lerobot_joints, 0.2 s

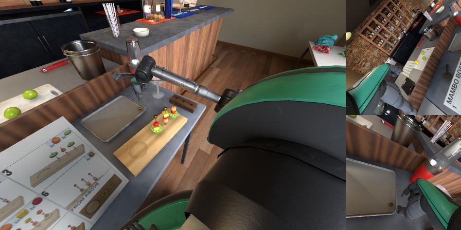R joints 38 48 -33 102 36 -78 46, 554 -272 97, 0 7 -100, 97 -23 -2, 13, tips 15 27 125, 15 67 126, 6 43 74, -10 40 66, -21 39 60. L joints 84 121 -39 123 115 -67 -7, 320 422 454, 35 10 -93, -91 28 -31, 96, tips 15 12 123, 21 -106 124, 4 -106 125, -13 -107 122, -28 -104 102. Torso joints 332. Base. Head -43 46. Camera 79 -55 507, 48 -47 -74, -68 -73 3
{"right_j1.pos": 38.5, "right_j2.pos": 47.8, "right_j3.pos": -33.4, "right_j4.pos": 102.0, "right_j5.pos": 35.7, "right_j6.pos": -77.5, "right_j7.pos": 46.2, "right_grip.pos": 14, "right_thumb_x.pos": 15.0, "right_thumb_y.pos": 27.0, "right_thumb_z.pos": 124.7, "right_index_x.pos": 15.3, "right_index_y.pos": 67.1, "right_index_z.pos": 125.9, "right_middle_x.pos": 6.1, "right_middle_y.pos": 43.3, "right_middle_z.pos": 73.7, "right_ring_x.pos": -10.0, "right_ring_y.pos": 40.3, "right_ring_z.pos": 66.0, "right_little_x.pos": -21.4, "right_little_y.pos": 39.0, "right_little_z.pos": 59.7, "left_j1.pos": 83.6, "left_j2.pos": 121.2, "left_j3.pos": -38.7, "left_j4.pos": 122.6, "left_j5.pos": 115.0, "left_j6.pos": -66.7, "left_j7.pos": -6.9, "left_grip.pos": 100, "left_thumb_x.pos": 15.1, "left_thumb_y.pos": 12.0, "left_thumb_z.pos": 123.1, "left_index_x.pos": 21.1, "left_index_y.pos": -105.7, "left_index_z.pos": 124.2, "left_middle_x.pos": 4.0, "left_middle_y.pos": -106.2, "left_middle_z.pos": 125.3, "left_ring_x.pos": -12.5, "left_ring_y.pos": -106.9, "left_ring_z.pos": 121.5, "left_little_x.pos": -28.1, "left_little_y.pos": -104.4, "left_little_z.pos": 102.2, "t1.pos": 331.5, "forward.pos": 0.0, "left.pos": 0.0, "turn_left.pos": 0.0, "pan.pos": -42.8, "tilt.pos": 45.7}

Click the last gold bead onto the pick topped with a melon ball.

{"right_j1.pos": 37.7, "right_j2.pos": 46.3, "right_j3.pos": -34.3, "right_j4.pos": 100.4, "right_j5.pos": 33.1, "right_j6.pos": -76.6, "right_j7.pos": 48.3, "right_grip.pos": 14, "right_thumb_x.pos": 15.0, "right_thumb_y.pos": 26.2, "right_thumb_z.pos": 124.7, "right_index_x.pos": 15.2, "right_index_y.pos": 66.8, "right_index_z.pos": 125.9, "right_middle_x.pos": 5.7, "right_middle_y.pos": 43.5, "right_middle_z.pos": 73.3, "right_ring_x.pos": -10.0, "right_ring_y.pos": 40.2, "right_ring_z.pos": 65.6, "right_little_x.pos": -21.5, "right_little_y.pos": 39.1, "right_little_z.pos": 60.1, "left_j1.pos": 83.6, "left_j2.pos": 121.2, "left_j3.pos": -38.7, "left_j4.pos": 122.6, "left_j5.pos": 115.0, "left_j6.pos": -66.7, "left_j7.pos": -6.9, "left_grip.pos": 100, "left_thumb_x.pos": 15.1, "left_thumb_y.pos": 12.0, "left_thumb_z.pos": 123.1, "left_index_x.pos": 21.1, "left_index_y.pos": -105.7, "left_index_z.pos": 124.2, "left_middle_x.pos": 4.0, "left_middle_y.pos": -106.2, "left_middle_z.pos": 125.3, "left_ring_x.pos": -12.5, "left_ring_y.pos": -106.9, "left_ring_z.pos": 121.5, "left_little_x.pos": -28.1, "left_little_y.pos": -104.4, "left_little_z.pos": 102.2, "t1.pos": 331.5, "forward.pos": 0.0, "left.pos": 0.0, "turn_left.pos": 0.0, "pan.pos": -42.7, "tilt.pos": 45.7}
